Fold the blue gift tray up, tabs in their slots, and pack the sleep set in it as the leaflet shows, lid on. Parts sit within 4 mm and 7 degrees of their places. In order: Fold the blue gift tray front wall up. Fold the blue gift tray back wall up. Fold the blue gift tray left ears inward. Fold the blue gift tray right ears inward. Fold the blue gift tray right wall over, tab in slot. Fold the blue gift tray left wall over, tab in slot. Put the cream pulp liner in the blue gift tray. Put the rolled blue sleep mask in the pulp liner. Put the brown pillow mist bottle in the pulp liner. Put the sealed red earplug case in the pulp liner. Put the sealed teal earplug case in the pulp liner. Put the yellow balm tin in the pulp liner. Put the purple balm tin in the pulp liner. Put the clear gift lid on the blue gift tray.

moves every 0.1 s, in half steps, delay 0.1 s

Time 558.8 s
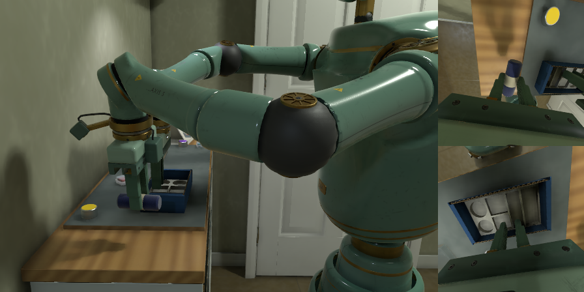C515 R468572443499600499497499400020e509503500 L473562399495599514508486599027e527520347

R500464519500500500503
R496472533
R495480546502500501500
R491484563504500505500
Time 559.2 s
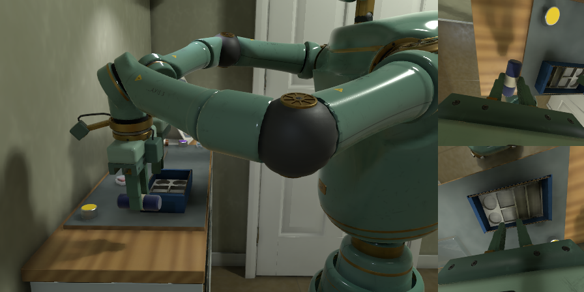C515 R467565449499600499497499400023e509497505 L473562399495599514508486599027e527520347

R487486577506500506504 L502498501
R485488588507500504500 L504498509
R486490593507500504500 L504498517497498501500
R487496591507500507500 L505498522
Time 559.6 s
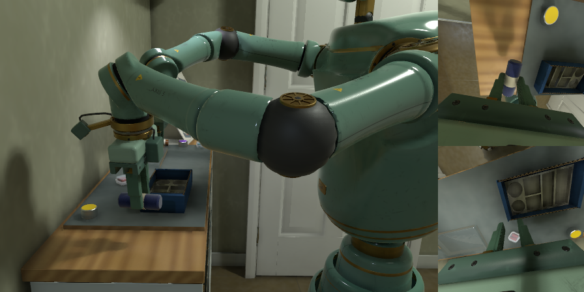C515 R464562466495600503497503400027e509493519 L473562401495599514507487599027e527520347

R490500588508500505500 L505498527497498501500
R488498587508500505500 L505500529497496501500
R487496589508500505503 L506502532497496501500
R485496592508500505500 L506502535497498501500
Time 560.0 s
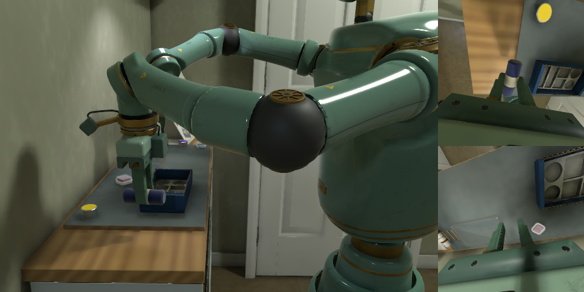C515 R461561486490599508497508400027e512490533 L474562407495599511505489599027e525519350

R482498593508500505500 L508500533497498501500
R479498593510498506500 L510498532497496501500
R478498590510498506500 L510496532496496500500
R478500588508500505500 L509498531496496500500
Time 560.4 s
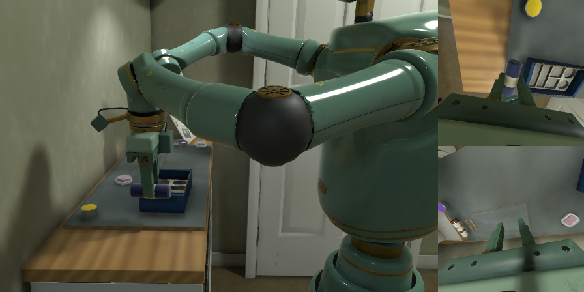C515 R457561506485598515498515401030e516488544 L476562414494599508502492600027e522519353

R480500589508500505500 L506498532497498501500
R483500584507500504505 L504498531497498501500
R484498578507500504500 L504496531494496501500
R487502572507500504497 L506500532
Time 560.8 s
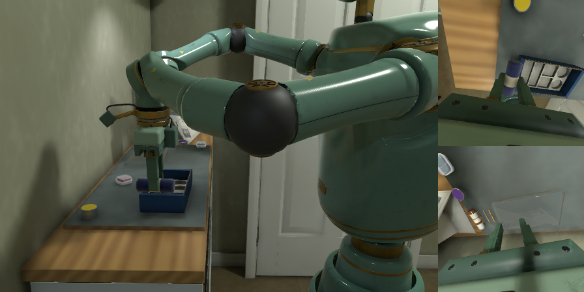C515 R452561525482596520497520402035e520488553 L477562421494600505500495600027e519517358

R488506568505498503500 L505502529497498501500
R488508564505498503500 L506504528497498501500
R489510559505500503500 L506504528497498501500
R492510554 L505506527497498501500
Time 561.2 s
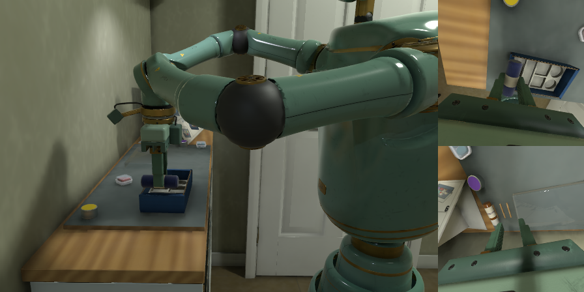C515 R449562540479595523498524403032e523489559 L478563428493600502498498600027e516516363

R496510552503500502500 L504506524
R495510546 L503504518498498499500
R495508537503500502500 L503502514
R499504521 L502502508
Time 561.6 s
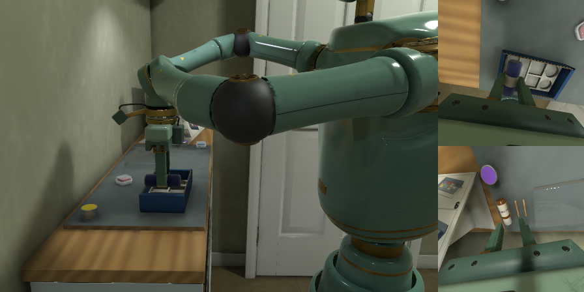C515 R448565551478594525498525403032e525491562 L478564433494600500497500600027e515516368

R500500507 L501500503499500502500
hold
hold
hold
L503502499
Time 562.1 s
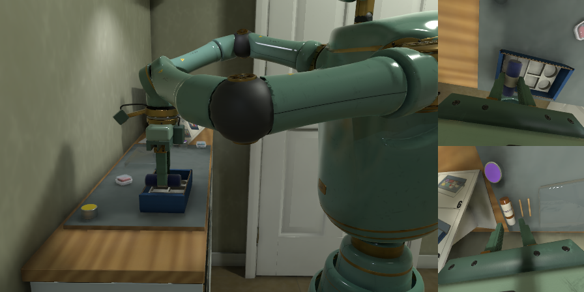C515 R448565553478594526497526404032e526492563 L478565434493600500497500600027e514516369

L503508499
L503510499
L500510500
L500510500
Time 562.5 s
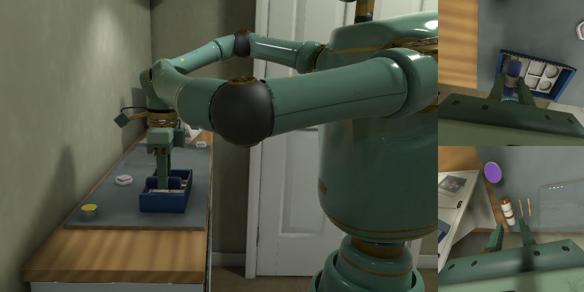C515 R448565553478594526497526404032e526492563 L478567434493600500497500600027e514517369

L502510501e501516503
L502512501
L500512500
L500510500
